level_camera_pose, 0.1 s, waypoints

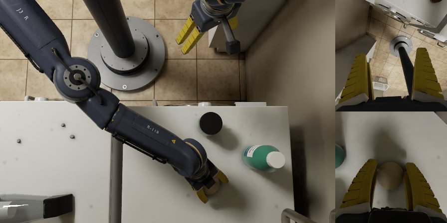R 149 904 -142, 41 79 -46, -75 0 -67, 70. L 99 648 286, 0 100 0, -88 0 -47, 110. Camera 934, 0 99 13, 100 0 0
R537726214541579454425500433070 L525662322500600500412500453110

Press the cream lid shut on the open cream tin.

R537725214541579454425500433062
